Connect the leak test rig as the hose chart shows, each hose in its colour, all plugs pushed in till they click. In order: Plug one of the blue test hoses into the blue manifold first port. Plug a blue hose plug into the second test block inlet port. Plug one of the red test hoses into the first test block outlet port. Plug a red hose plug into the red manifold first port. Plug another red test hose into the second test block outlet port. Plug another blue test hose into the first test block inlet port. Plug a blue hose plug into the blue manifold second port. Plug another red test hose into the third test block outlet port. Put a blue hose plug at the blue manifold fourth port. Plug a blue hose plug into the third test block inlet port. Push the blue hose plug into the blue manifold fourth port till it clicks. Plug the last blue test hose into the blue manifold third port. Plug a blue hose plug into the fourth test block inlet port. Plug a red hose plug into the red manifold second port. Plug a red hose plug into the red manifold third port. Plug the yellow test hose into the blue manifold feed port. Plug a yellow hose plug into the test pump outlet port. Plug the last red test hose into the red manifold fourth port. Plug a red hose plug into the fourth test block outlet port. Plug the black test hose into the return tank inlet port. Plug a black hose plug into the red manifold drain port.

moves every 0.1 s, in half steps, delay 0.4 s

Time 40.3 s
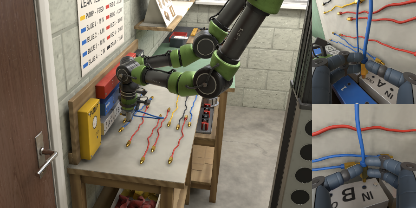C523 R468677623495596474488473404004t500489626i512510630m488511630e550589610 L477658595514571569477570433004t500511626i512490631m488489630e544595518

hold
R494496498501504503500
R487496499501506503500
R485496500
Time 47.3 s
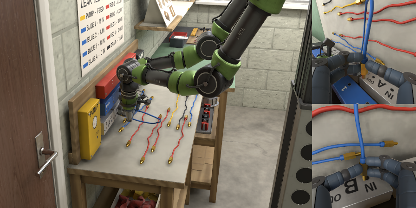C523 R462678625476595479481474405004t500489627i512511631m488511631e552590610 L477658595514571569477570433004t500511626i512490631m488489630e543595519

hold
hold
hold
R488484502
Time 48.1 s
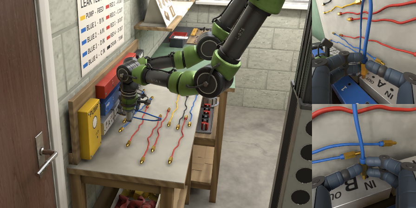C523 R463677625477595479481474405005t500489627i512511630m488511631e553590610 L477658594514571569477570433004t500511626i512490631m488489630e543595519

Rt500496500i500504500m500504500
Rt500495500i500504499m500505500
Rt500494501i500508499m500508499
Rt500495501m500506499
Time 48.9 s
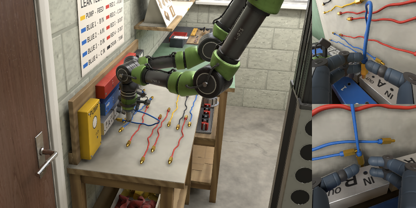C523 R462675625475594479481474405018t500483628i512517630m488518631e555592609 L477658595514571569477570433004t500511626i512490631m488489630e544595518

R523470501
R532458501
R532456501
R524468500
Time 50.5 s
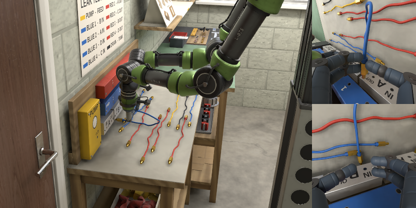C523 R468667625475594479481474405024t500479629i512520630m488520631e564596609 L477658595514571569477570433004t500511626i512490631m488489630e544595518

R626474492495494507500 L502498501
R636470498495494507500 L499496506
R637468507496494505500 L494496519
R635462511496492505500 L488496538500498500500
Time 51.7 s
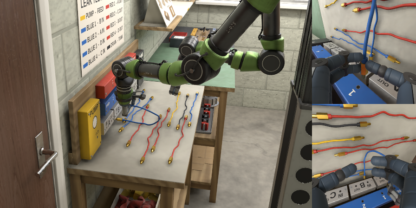C523 R521651629470591472492468406024t500479629i512520630m488520631e616601598 L471658609514571570479571432004t500511626i512490631m488489630e534587528

R560402578500498500500
R550408576 L499498497
R544420569500498500500 L501498498
R534442552
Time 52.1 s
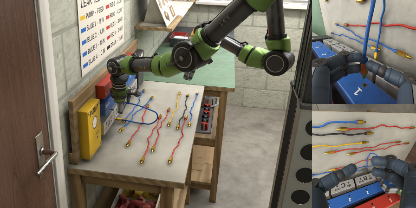C523 R536636640469590469495466406024t500479629i512520630m488520631e620599589 L466658614513571569480571432004t500511626i512490631m488489630e527580535

R526462535
R517480516
R509490504
hold
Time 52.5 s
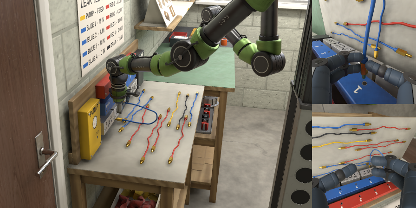C523 R545621653468590469496466406024t500479629i512520630m488520631e610601590 L466658614513571569480571432004t500511626i512490631m488489630e526579536

hold
hold
hold
L493500497
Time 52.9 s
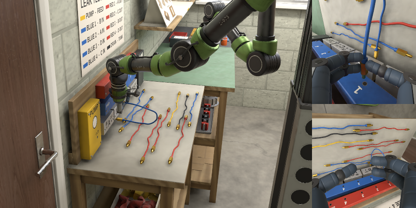C523 R547618656469590469496466406024t500479629i512520630m488520631e606602593 L466658614513571569479570432004t500511626i512490631m488489630e526579536

L483500495502498501500
L478498495
L479498498
L483496499501496503500
L487496501500494504500
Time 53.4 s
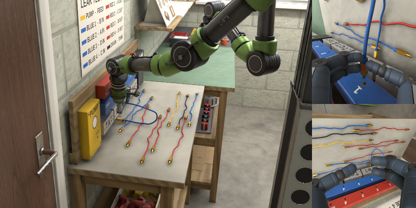C523 R547618656469590469496466406024t500479629i512520630m488520631e606602594 L465658614513571569480570432004t500511626i512490631m488489630e526579536

L491496500
L494496499
hold
hold
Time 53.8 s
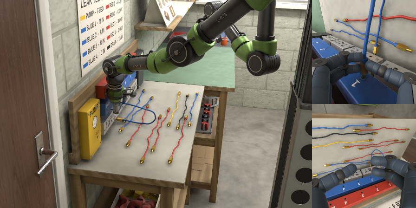C523 R547618656469590469496466406024t500479629i512520630m488520631e606602594 L462658614512570570480571432004t500511626i512490631m488489631e522575537

hold
hold
L493494495502496505500
L487492494501494507500
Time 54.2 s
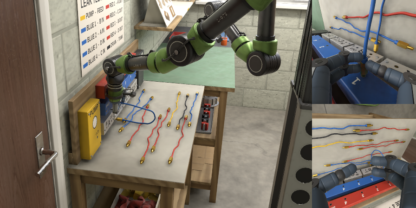C523 R547618656469590469496466406024t500479629i512520630m488520631e606602594 L461658614510570570480571432004t500511626i512490631m488489631e522575537

L483492495
L481492498
L478494501
L477494503
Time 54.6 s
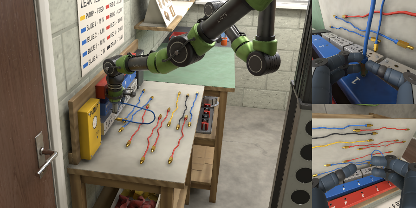C523 R547618656469590469496466406024t500479629i512520630m488520631e606602594 L460658614508570571480571432004t500511626i512490631m488489631e523576537

hold
hold
hold
hold
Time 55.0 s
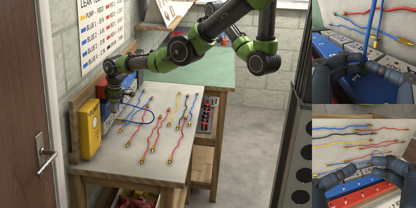C523 R548618656469590469496466406024t500479629i512520630m488520631e606602594 L458658614506571571480570432004t500511626i512490630m488488631e522575537

R491506496 L493494497
R482514492501500498500 L498494495t500491495i500510494m500511493
R461532483502500494500 Lt500495497i500506496m500507495
R442548473505502493500 L498494495502500501500t500503501i500497499m500498498
R422562459507502490500 L500490489t500510503i500491500m500492499
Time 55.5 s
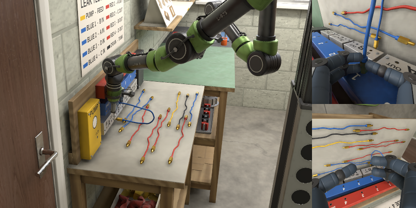C523 R548618656469590469496466406024t500479629i512520630m488520631e606602594 L458658614506571570480570431004t500511626i512490630m488488631e521573538

R410570452508502491500 L504484480t500511503i500490500m500492499
R402578449509502489500 L516478463t500509503i500492501m500493501
R403582451507504488500 L521470446499500502500t500503501
R404582456507504488500 L522466420497500503500i500499500
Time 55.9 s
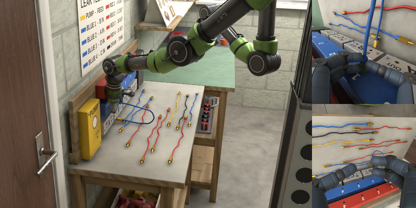C523 R542622654471591470495467406024t500479629i512520630m488520631e607602594 L458657614506571571480570432005t500511626i512489630m488488631e522575537

R404580460507504488500 L521466398494500504500
R402578459507504488500 L519470377494500504500
R398578458507504490500 L520472365491500505500
R397578457507504490500 L520476360491500505500
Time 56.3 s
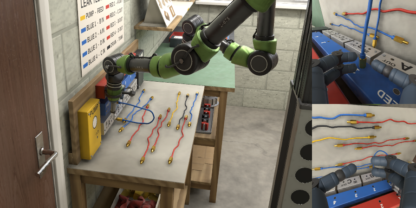C523 R525636647478594474491472405024t500479629i512520630m488520631e607602599 L459654609505570571480570432024t500521630i512480630m488480630e528582532

R397576455507504488500 L522478359489502506500
R400578454507504488500 L526474361489502506500
R403576453507504488500 L532468361489502506500
R411572455507504490500 L538464362491500507500
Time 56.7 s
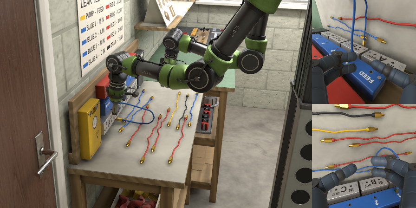C523 R508650640484596479487476404024t500479629i512520630m488520631e596603605 L463649590503573568478567429024t500521630i512480630m488480631e538592519

R422562459507504490500 L544464360491500507500
R441546470 L546464361489500506500
R460530482502502496500 L545462362489502506500
R482516492501502498500 L545462367488502508500
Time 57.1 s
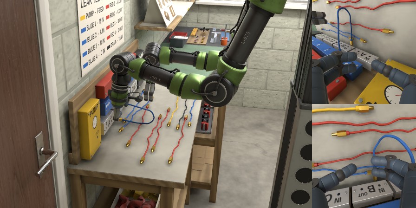C523 R491664632492598483483482403024t500479629i512520630m488520631e577600608 L467644566501578563475561425024t500521630i512480630m488480631e549598508

L549460368488502508500
L556462367488502508500
R502498501 L559462364489502506500
L561462365491500507500
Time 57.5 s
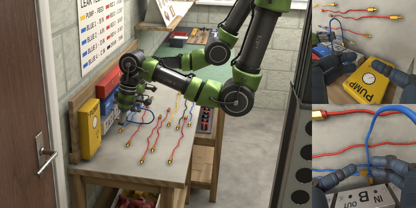C523 R479674627496599486480486403024t500479629i512520630m488520631e561595608 L474638542497581559473556422024t500521630i512480630m488480631e561602500

L559460369490500509500
L560462371488502508500
L561464374488502508500
L561466374488502508500
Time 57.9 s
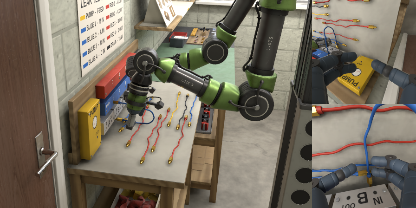C523 R478675626497599486480486403024t500479629i512520630m488520631e559594608 L483632520494584553469549419024t500521630i512480630m488480631e573603497

L560466378488502508500
L557468383489502506500
L552470396491500505500
L540478419494500504500
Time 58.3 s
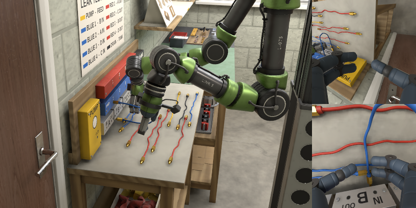C523 R478675626497599486480486403024t500479629i512520630m488520631e559594608 L493625497490587549467543416024t500521630i512480630m488480631e583603498

L525486443495500502500
L514492469
hold
L504498495
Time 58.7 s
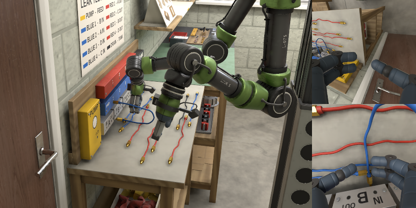C523 R478675626497599486480486403024t500479629i512520630m488520631e559594608 L502619477487589544464537414024t500521630i512480630m488480631e586602502

hold
hold
hold
hold
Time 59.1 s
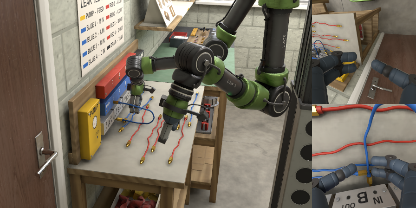C523 R478675626497599486480486403024t500479629i512520630m488520631e559594608 L505618470486590542464535413024t500521630i512480630m488480631e584602502

hold
hold
L501498503
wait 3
R502512496
R501528492
R499548487
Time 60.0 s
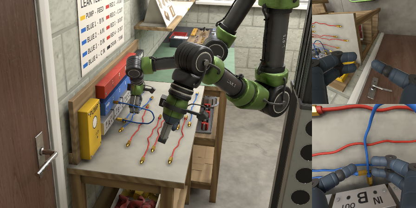C523 R478675626497599486480486403024t500479629i512520630m488520631e559594608 L505618470486590542464535413024t500521630i512480630m488480631e584602502

R496560483500498500500
R496558485
R498546490
R501532494
R502522494 L504500500
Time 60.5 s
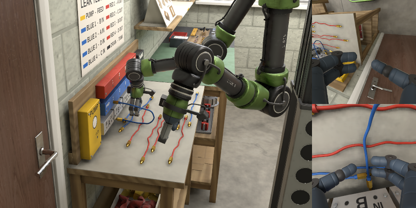C523 R478679625497599486479486403024t500479629i512520630m488520631e558593608 L505618470486590542464535413024t500521630i512480630m488480631e584602502

hold
Rt500499502
Rt500503502i500496501m500495500
hold
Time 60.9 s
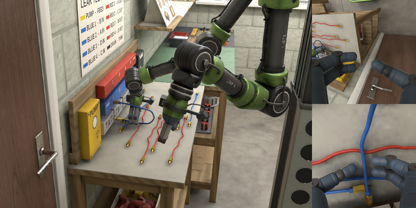C523 R477688623497599486480486403024t500479629i512520630m488520631e552590608 L505618470486590542464535413024t500521630i512480630m488480631e584602502

Ri500495500m500495500
Rt500503502i500495500m500495500
Ri500495500m500495500
Rt500502502i500495500m500495500
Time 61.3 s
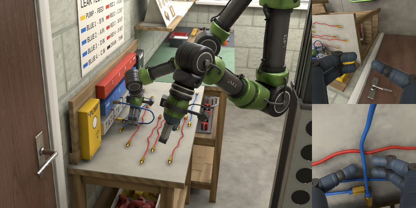C523 R477688623497599487480486403021t500481628i512519630m488519631e551589608 L506618470486590542464535413024t500521630i512480630m488480631e584602502

Rt500502502i500495500m500495500 L502498501
Rt500502502i500495500m500495500
Rt500502502i500495500m500495500
Rt500503502i500494500m500494500
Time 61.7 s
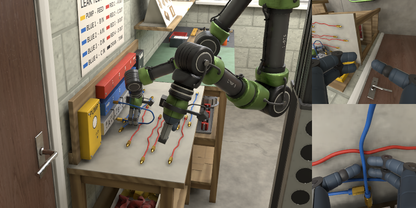C523 R477689623497599487480486403010t500486627i512513631m488513631e551589608 L505618470486590542464535413024t500521630i512480630m488480631e584602502

R508504497t500498501i500494499m500494499
R510500498i500493499m500499499
R519494495t500505497i500495496m500494496
R532484497t500511494i500492494m500491494
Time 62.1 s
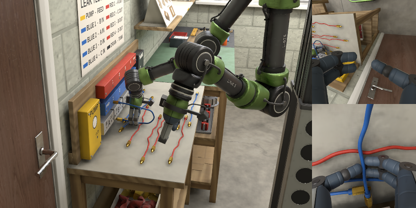C523 R477688623497599486480486403003t500489628i512509631m488509631e551589608 L505618470486590542464535413024t500521630i512480630m488480631e584602502

R543468497500504500500t500515491i500490492m500487492 L504498502499500502500
R551454498500508500500
R551450498500512500500
R544454499500514500500
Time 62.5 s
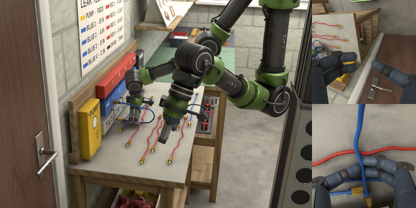C523 R477688622497599486480486403002t500487629i512505632m488507632e552590607 L505618470486590542464535413024t500521630i512480630m488480631e584602502

R530464500498512499500
hold
R506490501
hold
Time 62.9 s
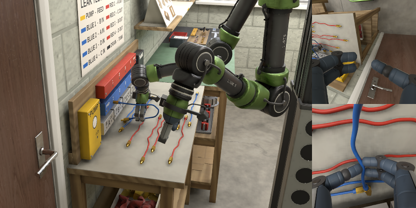C523 R485682622496599487477486404000t500489628i512505630m488507631e565596607 L505618470485590542464534413024t500521630i512480630m488480631e585602502

hold
hold
hold
hold
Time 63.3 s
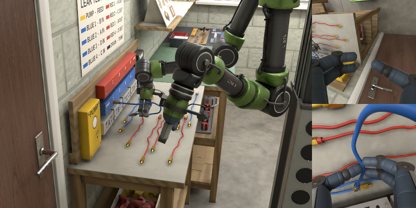C523 R488677622496599486472486405000t500490628i512505630m488507631e569598606 L505618470485590542464534413024t500521630i512480630m488480631e585602502

hold
hold
R507494505502508501500
R515488511503520499500
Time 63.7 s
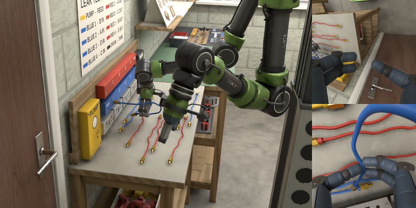C523 R489677622496599486472485405000t500490628i512505630m488507631e570598606 L505618470485590542464534413024t500521630i512480630m488480631e585602502

R523478517504538500500
R529470524505552498500
R528470532505564498500
R525476542503568497500
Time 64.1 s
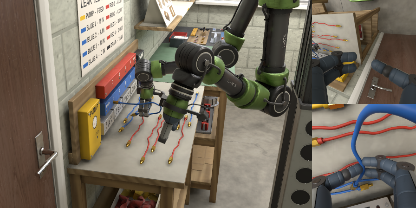C523 R489677622496599486471486405000t500490628i512505630m488507631e570598606 L505618470485590542464534413024t500521630i512480630m488480631e585602502

R520486548503572497500
R518494554502572496500
R515500555502572496500
R514506552501568498500
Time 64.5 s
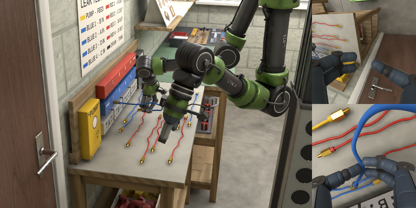C523 R493673626493599491446488417000t500490628i512505630m488506631e571599607 L505618470485590542464534413024t500521630i512480630m488480631e585602502

R511516540501556498500
R507528523501542498500
R502540505501524498500
R499548493
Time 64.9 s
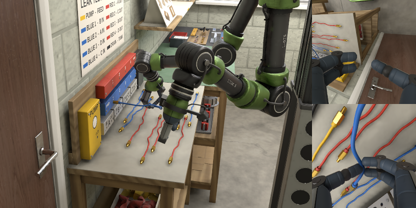C523 R496672635492600495416490447000t500490628i512505630m488506631e568597611 L505618470485590542464534413024t500521630i512480630m488480631e585602502

R498548488
R499540487
R500530489
R501522492499500502500m500489493
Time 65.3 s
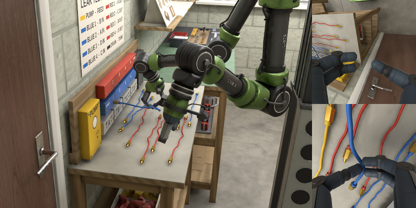C523 R497676640492600498404492472000t500490628i512505630m488506631e565596614 L505618470485590542464534413024t500521630i512480630m488480631e585602502

R502512496t500507495i500496496m500494495
Rt500497499i500507499m500505498
Rt500490502i500514501m500513500
Rt500488503i500514501m500514500
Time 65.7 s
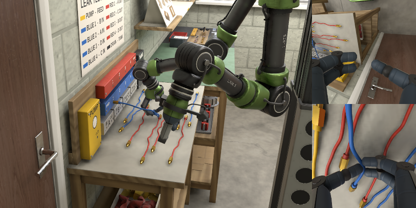C523 R496684638492600498404492474000t500490628i512505630m488506631e561594614 L505618470485590542464534413024t500521630i512480630m488480631e585602502

Ri500511501
Rt500496501i500505500m500504500
Ri500501500
R503496499
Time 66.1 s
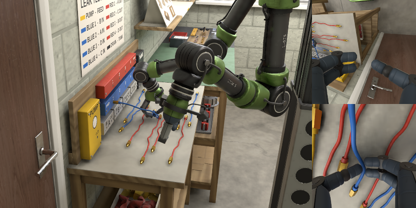C523 R496685638492600498404491474006t500487627i512511629m488510630e561594614 L505618470485590542464534413024t500521630i512480630m488480631e585602502

R503488499t500501500
R502474501500502500500
R503460512500510500500
R507450529502520501500
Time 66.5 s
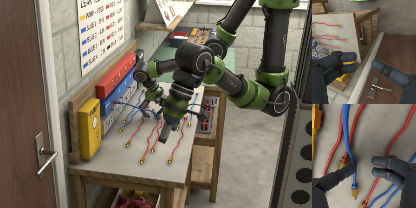C523 R496685638492600498404491474025t500478630i512521630m488520631e561594614 L505618470485590542464534413024t500521630i512480630m488480631e585602502

R513450556501538503500
R517456575501550503500
R517468575501550503500
R512480562501538503500
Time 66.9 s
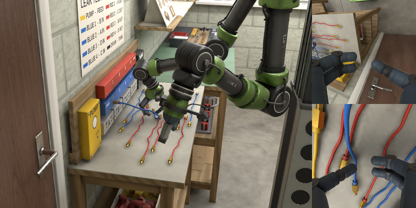C523 R496682638492600498403491475024t500479630i512520630m488520631e562595614 L505618470485590542464534413024t500521630i512480630m488480631e585602502

R508490536500522500500
R504494517500510500500
hold
hold
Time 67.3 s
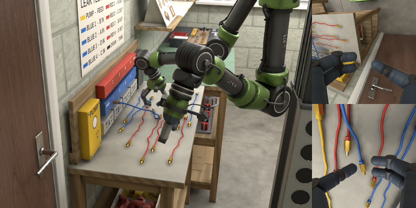C523 R498674649490599501401490500024t500479630i512520630m488520631e564595618 L505618470485590542464534413024t500521630i512480630m488480631e585602502

hold
hold
R503524499499486497500
R501548498499472497500
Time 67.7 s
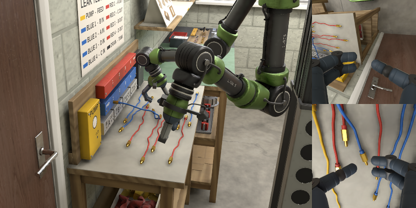C523 R499673654490599502401490510024t500479630i512520630m488520631e564594620 L505618470485590541464534413024t500521630i512480630m488480631e585602502

R500566500498462495500
R500566500498460495500
R500556500500472496500
R502546501
